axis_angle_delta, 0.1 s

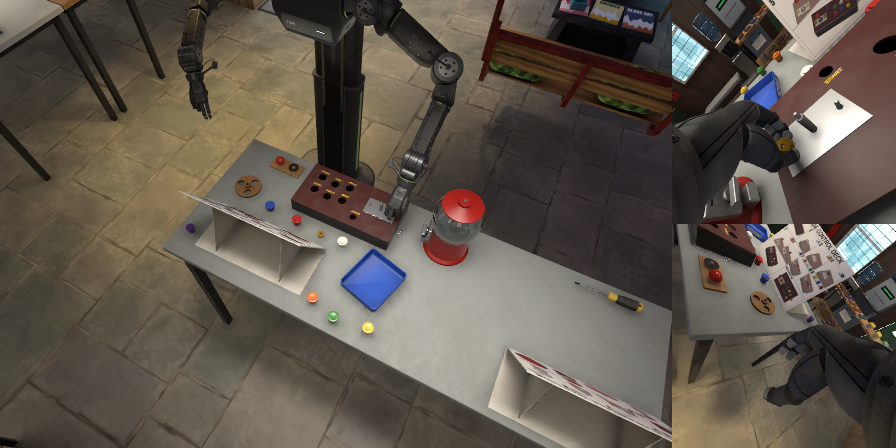R 397 -298 952, 0 0 -100, 76 65 0, 50, tips 13 8 104, 20 71 106, 5 71 105, -8 34 56, -18 33 50. L 437 501 874, 1 0 -100, -100 2 -1, 16, tips 16 -26 104, 19 -53 104, 5 -56 105, -8 -33 52, -17 -33 47. Base. Camera 1252 720 2090, -47 -25 -84, -48 88 0

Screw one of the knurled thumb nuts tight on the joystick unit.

right position: 0.0 0.0 0.0; gripper: 5.0; thumb: 0.0 -0.1 0.1; index: 0.0 0.0 0.0; middle: 0.0 0.0 0.0; ring: 0.0 0.0 0.0; little: 0.0 0.0 0.0
left position: 0.1 0.4 0.2; rotation: 0.01 -0.02 -1.00 16.4; gripper: 0.1; thumb: -0.4 -1.1 -0.3; index: 0.0 0.3 -0.1; middle: 0.0 0.8 -0.2; ring: 0.0 0.0 -0.1; little: 0.0 0.0 -0.1
base: 0.0 0.0 0.0
